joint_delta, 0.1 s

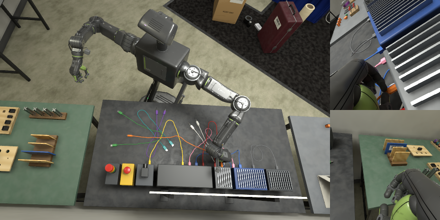R joints -46 74 67 129 91 -69 38, 359 -347 231, 4 38 -93, 100 -7 1, 4, tips 17 33 106, 18 61 108, 6 44 74, -10 40 66, -21 39 59. L joints 75 90 -96 95 56 -90 134, 305 640 42, 8 5 -100, 52 -86 -1, 0, tips 17 -36 106, 19 -52 108, 7 -45 63, -10 -43 56, -22 -42 52. Torso joints 408. Base. Camera 677 361 1258, -37 -16 -92, -51 86 6

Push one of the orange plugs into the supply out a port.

R500501500500500500500500t500500500i500500500m500500500r500500500l500500500 L500498501498499501501500t502491496i502508495m500500500r500500500l500500499 B500500500
